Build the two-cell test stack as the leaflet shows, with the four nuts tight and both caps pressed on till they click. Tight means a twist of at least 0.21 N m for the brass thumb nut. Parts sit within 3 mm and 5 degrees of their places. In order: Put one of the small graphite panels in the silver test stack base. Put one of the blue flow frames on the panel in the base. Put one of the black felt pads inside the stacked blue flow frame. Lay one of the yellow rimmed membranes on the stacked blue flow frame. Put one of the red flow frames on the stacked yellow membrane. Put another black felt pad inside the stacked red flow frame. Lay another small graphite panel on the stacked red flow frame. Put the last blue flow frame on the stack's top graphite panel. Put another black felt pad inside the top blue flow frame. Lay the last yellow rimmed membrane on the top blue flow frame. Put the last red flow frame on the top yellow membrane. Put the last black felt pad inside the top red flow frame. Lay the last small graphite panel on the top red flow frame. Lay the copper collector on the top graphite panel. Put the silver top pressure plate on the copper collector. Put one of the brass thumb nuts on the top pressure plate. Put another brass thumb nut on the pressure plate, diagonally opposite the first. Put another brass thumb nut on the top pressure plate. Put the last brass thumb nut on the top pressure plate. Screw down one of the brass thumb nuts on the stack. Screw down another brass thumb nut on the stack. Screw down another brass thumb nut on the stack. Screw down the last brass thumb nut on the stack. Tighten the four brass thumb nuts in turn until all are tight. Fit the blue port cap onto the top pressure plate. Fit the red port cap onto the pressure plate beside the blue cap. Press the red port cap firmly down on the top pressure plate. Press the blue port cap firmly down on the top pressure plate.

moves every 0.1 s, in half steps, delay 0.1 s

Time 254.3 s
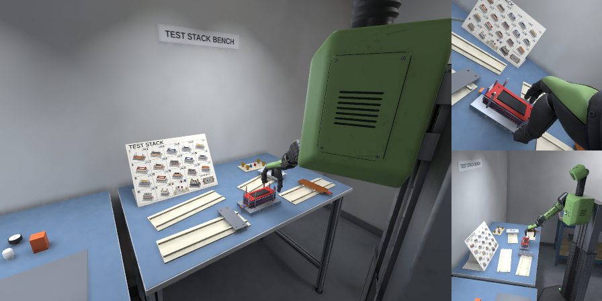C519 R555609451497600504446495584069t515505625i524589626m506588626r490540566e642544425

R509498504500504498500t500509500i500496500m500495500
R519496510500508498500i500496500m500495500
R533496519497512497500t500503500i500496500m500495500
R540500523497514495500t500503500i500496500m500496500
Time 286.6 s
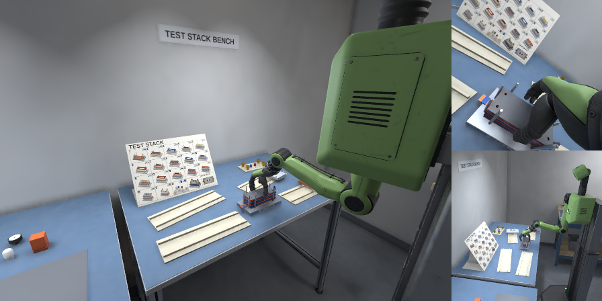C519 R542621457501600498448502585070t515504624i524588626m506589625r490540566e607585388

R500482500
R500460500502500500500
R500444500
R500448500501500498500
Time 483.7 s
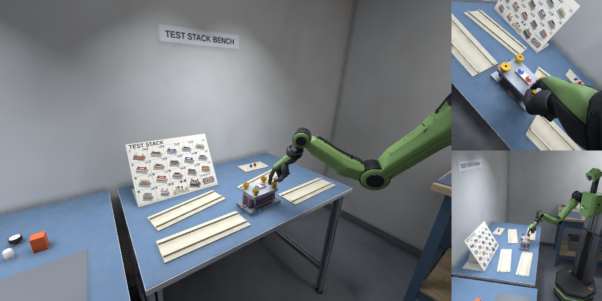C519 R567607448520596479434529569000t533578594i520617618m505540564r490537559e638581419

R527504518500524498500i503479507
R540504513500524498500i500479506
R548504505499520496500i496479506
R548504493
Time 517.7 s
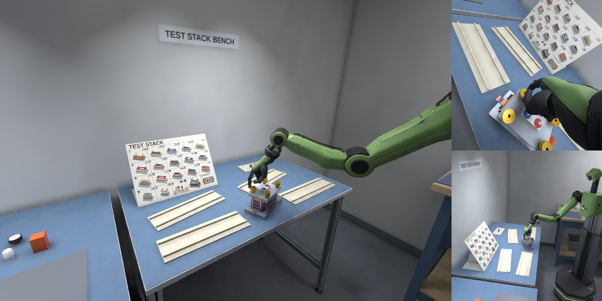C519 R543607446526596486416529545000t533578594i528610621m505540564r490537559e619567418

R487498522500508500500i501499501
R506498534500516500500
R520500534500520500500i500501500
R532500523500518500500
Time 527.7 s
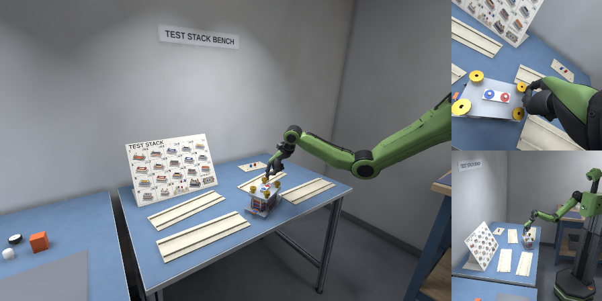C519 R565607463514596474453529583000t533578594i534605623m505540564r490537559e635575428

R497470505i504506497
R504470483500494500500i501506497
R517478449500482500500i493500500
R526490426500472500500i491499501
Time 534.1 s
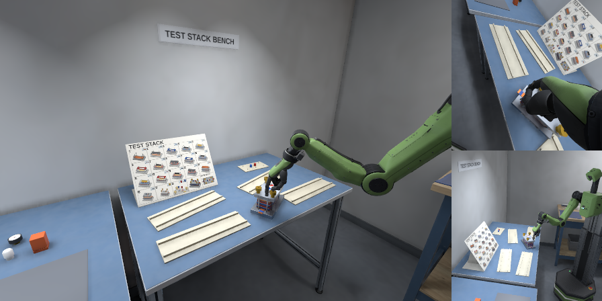C519 R561607431528595489411530534000t533578594i529610622m505540564r490537559e633581408

R493504522500516500500
R502500533500522500500
R517500535500524500500
R528500524500522502500
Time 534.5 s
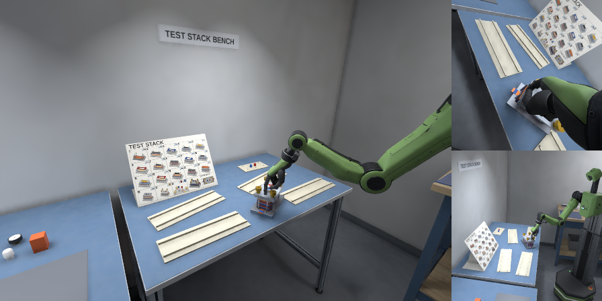C519 R561607437527595485417531547000t533578594i529610622m505540564r490537559e634580412

R533498511500516502500
R527498492500502500500
R513500476500490498500
R498502466500478498500
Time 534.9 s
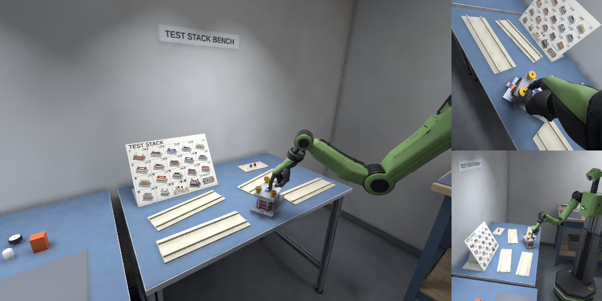C519 R566607437525596484418530550000t533578594i526616619m505540564r490537559e638583412

R485502461500472500500i502493502
R475500465500476500500i503491503
R470498478500482498500i503491503
R472498504500496500500i501498501
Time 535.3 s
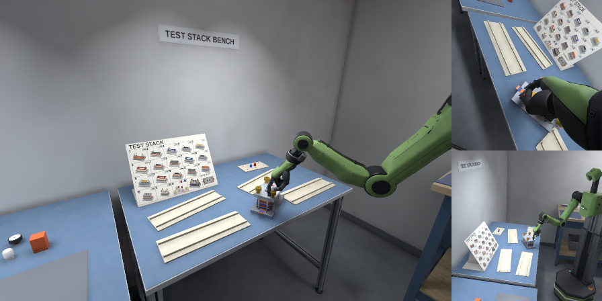C519 R562607431528595489412530536000t533578594i528609621m505540564r490537559e634582408

R483502525500510500500i501500500
R502502533500520500500i500501500
R518498531500524500500
R530498522500522500500
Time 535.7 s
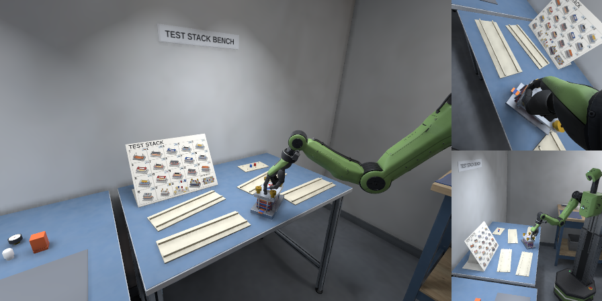C519 R561607437526595485417530546000t533578594i529610621m505540564r490537559e634581412

R531500511500516500500
R525500492500502500500
R513500478500490500500
R498500467500480500500
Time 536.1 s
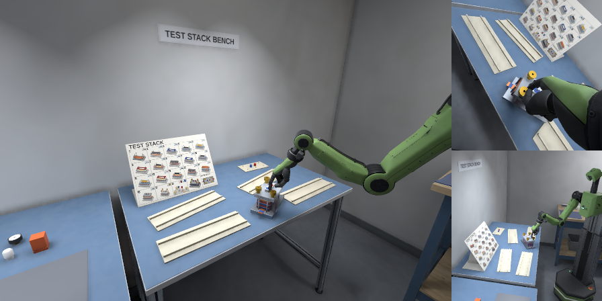C519 R566607437525596484418530550000t533578594i526615619m505540564r490537559e638583412

R485500461500472500500
R473500463500474498500i503493503
R468500477500482498500i503493503
R477498506500500500500i501497501
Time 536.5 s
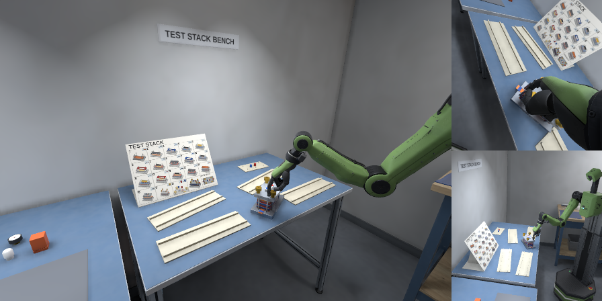C519 R562607431528595489412530536000t533578594i528611621m505540564r490537559e634582408

R491500531500516500500i501499501
R511502538500524500500
R524498531500526502500
R518492523500522502500
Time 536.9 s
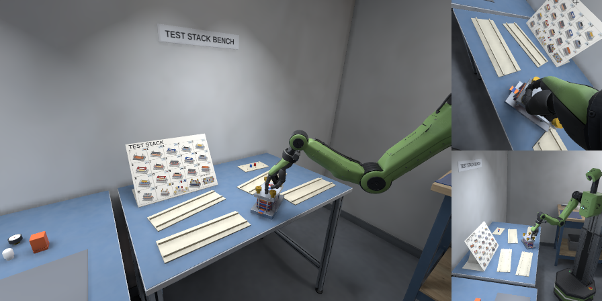C519 R563607438525595484418530549000t533578594i529610622m505540564r490537559e635581412

R506484517500514500500
R500476510
R493472504
R467474500500490500500
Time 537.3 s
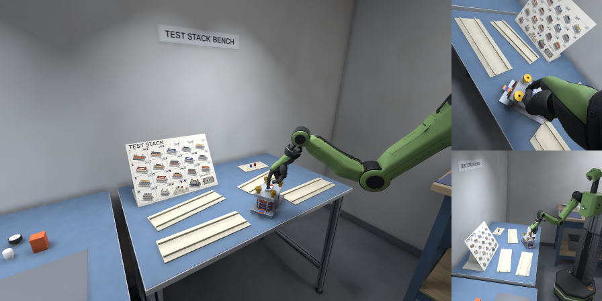C519 R563603440524595483421530554000t533578594i529610622m505540564r490537559e634580415

R440482498500480500500
R425496497500478500500
R427508497500480500500
R456508498500488500500
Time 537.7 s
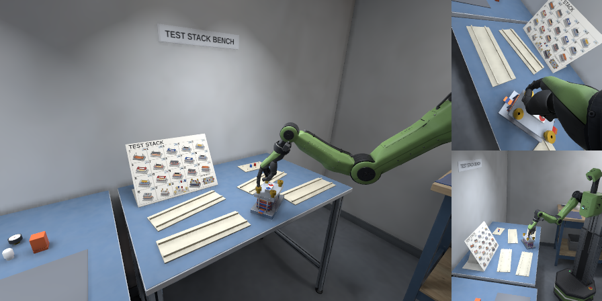C519 R549601440527595486415531542000t533578594i529610622m505540564r490537559e622571415

R485502499
hold
hold
hold
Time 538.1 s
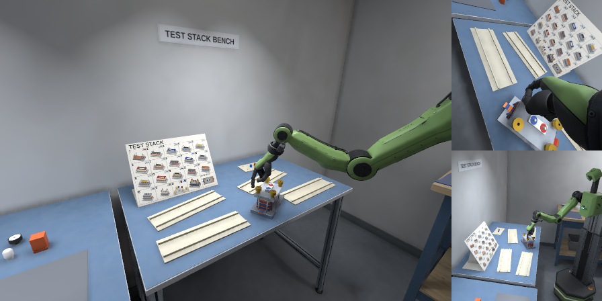C519 R547601440527595487414530541000t533578594i529610622m505540564r490537559e621570415

hold
R502514500500498502500
R502526500
R502528501500500500500
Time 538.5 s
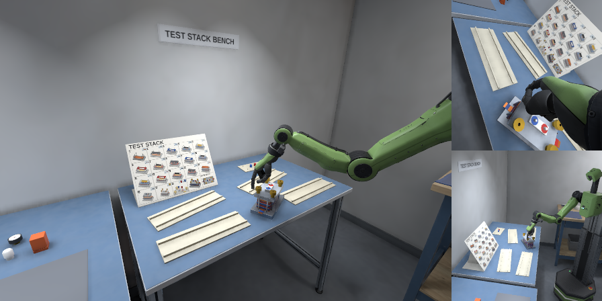C519 R547604440527596488413530540000t533578594i529610622m505540564r490537559e622571414

R501520504500502500500
R497512515500506500500
R496504526500512500500
R506500534500518500500
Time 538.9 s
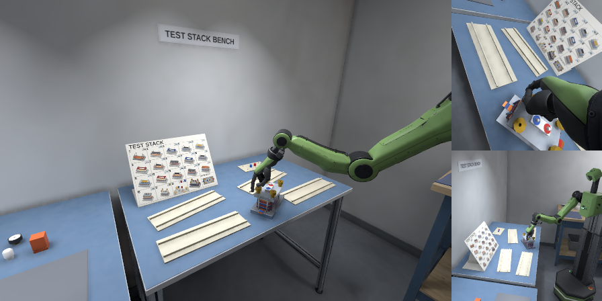C519 R547607442527595486415530544000t533578594i529610622m505540564r490537559e622570416

R518500535500522500500
R528500524500518500500
R531500509500512500500
R524500490500502500500
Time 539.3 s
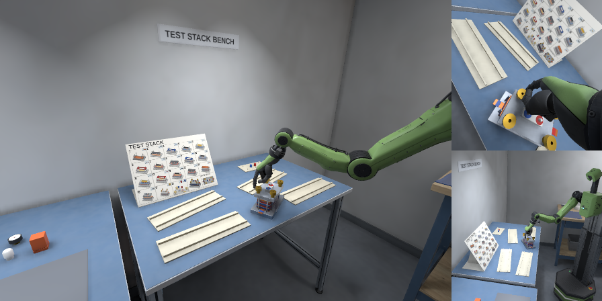C519 R552608447524595483422530555000t533578594i529610622m505540564r490537559e626573418

R513498476500492500500
R496500466500482500500
R481500461500476500500
R469500464500478500500
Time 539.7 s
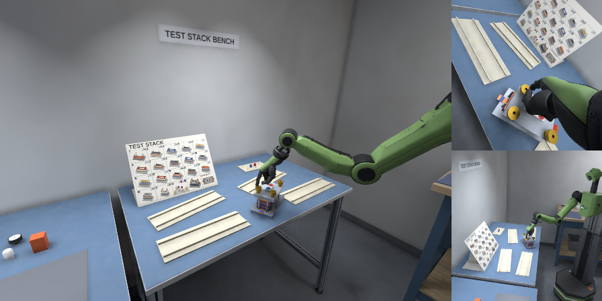C519 R552607444525596486417529548000t533578594i523619618m505540564r490537559e627574416

R464500471500484498500i506490504
R474498494500494500500i503491503
R486498520500506500500i500498500
R504502536500518500500i499501500
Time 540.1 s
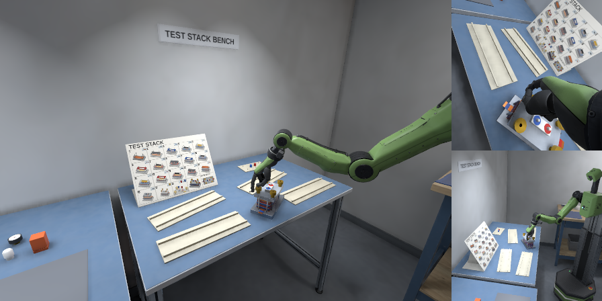C519 R547607442527595486415530544000t533578594i530608622m505540564r490537559e622570416

R519500537500522500500i499502499
R528500522500518500500
R530498507500512500500
R524500490500502500500
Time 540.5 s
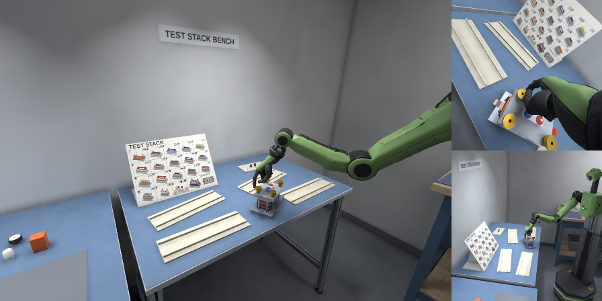C519 R552607447524595483422530555000t533578594i529609621m505540564r490537559e626573418

R513500476500492500500
R497502468500482500500
R481500461500476500500i502498501
R468500462500478500500i504497502
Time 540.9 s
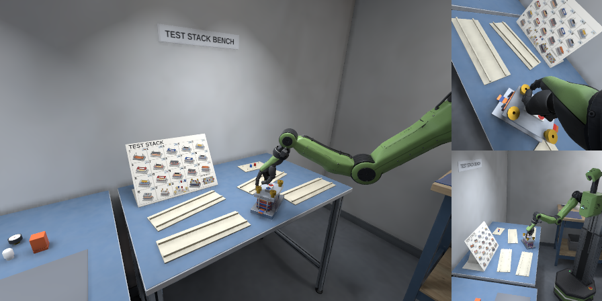C519 R552607444525596486417529548000t533578594i523618617m505540564r490537559e627574416

R464500471500484498500i506492504
R472500496500494498500i504490504
R485500522500506500500i502496501
R506500535500518500500i500499500
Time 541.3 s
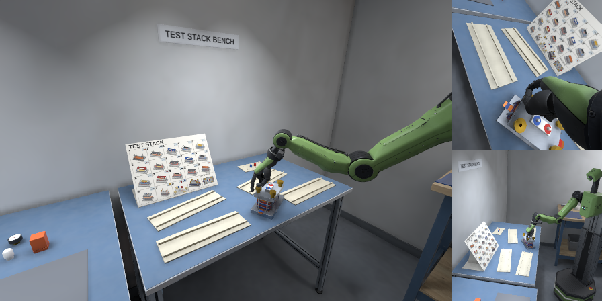C519 R547608442527595486415530544000t533578594i530608622m505540564r490537559e622570416

R518498535500522502500
R528498522500518502500
R532500507500512500500i500501500
R526502490500502498500
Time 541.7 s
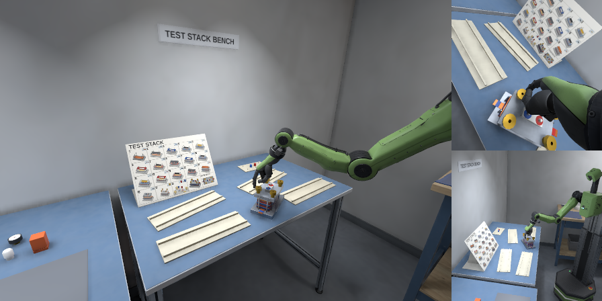C519 R552607447524596483422529555000t533578594i529609621m505540564r490537559e626573418

R513500476500492500500
R494500466500482500500
R481500461500476500500
R469500464500478498500i504494502
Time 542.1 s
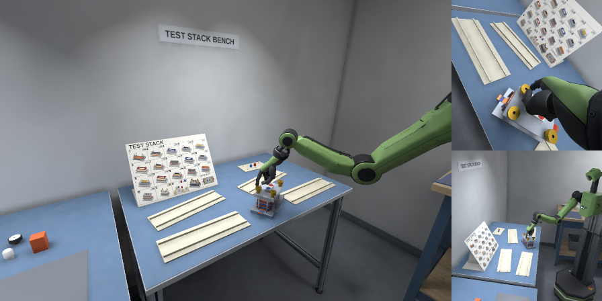C519 R552607444525596486417529548000t533578594i522618618m505540564r490537559e627574416

R464500469500484498500i506492504
R471500492500494500500i504490504
R484498520500506500500i502497501
R504500536500518500500i501500500
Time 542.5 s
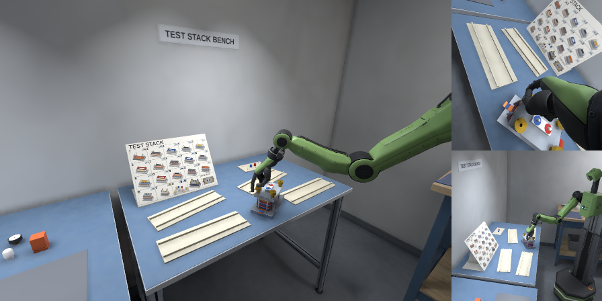C519 R547607442527595486415530544000t533578594i529608622m505540564r490537559e622570416

R519500537500522500500i499502499
R530500522500518500500
R532498507500512500500
R524500490500502500500
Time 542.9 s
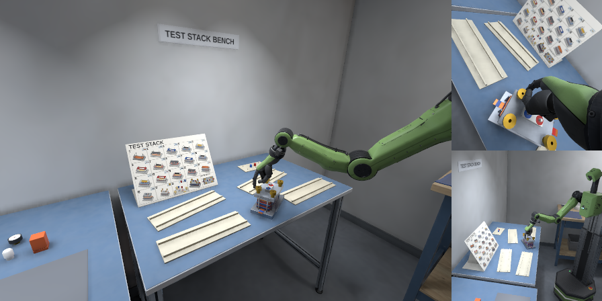C519 R552607447524595483422530555000t533578594i529610621m505540564r490537559e626573418

R513500476500492500500
R497502468500482500500
R481502461500476500500
R468500462500478500500i505496502
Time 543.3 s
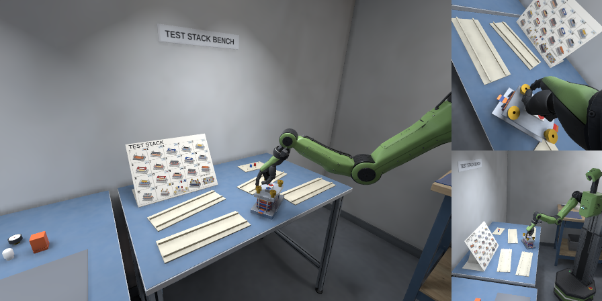C519 R553608444525596486417529548000t533578594i522618617m505540564r490537559e627574416

R464500469500484498500i507492504
R475500498500498498500i504490504
R488498526500510500500i502496501
R498500527500510500500i500499500
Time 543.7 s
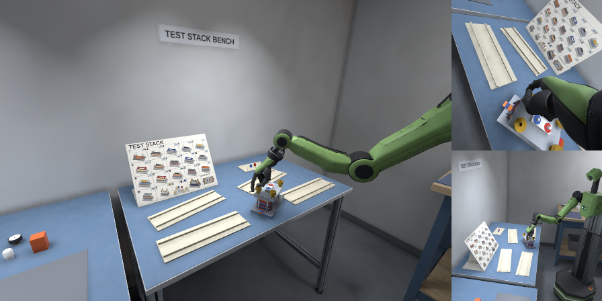C519 R547607443526595486416530545000t533578594i529608622m505540564r490537559e623571416

hold
Ri499502500
Ri500501500
hold
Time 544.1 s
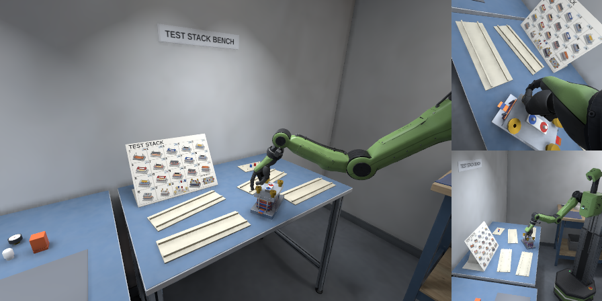C519 R547607444526595485417530547000t533578594i529610621m505540564r490537559e622570417

hold
R500500502
R502500501
hold
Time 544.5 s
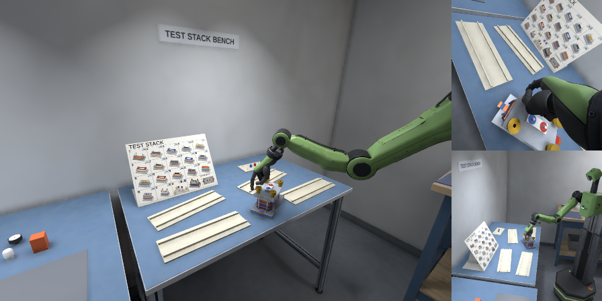C519 R547608444526595485417530547000t533578594i529610621m505540564r490537559e623570417

R500500500
hold
hold
R529500508500512500500
R553498516500522500500
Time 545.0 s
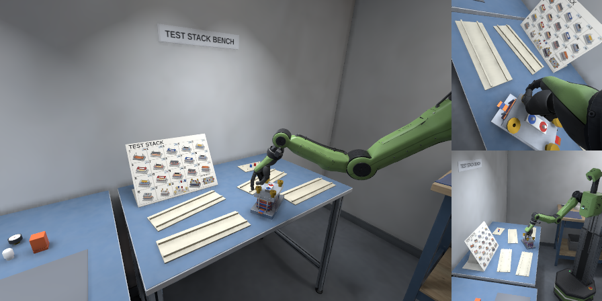C519 R548607445526595485417530548000t533578594i529610621m505540564r490537559e624572417

R543494519500520500500
R518486514500512500500
R502476508
R499470506500504498500
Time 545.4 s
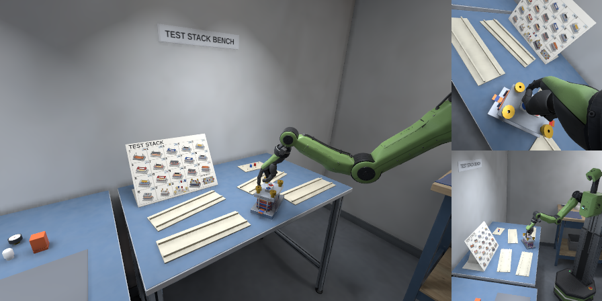C519 R555605448523596482424529558000t533578594i529610621m505540564r490537559e628574419

R509474520500514500500
R519484539500526500500
R524498548500532500500
R521508544500530500500
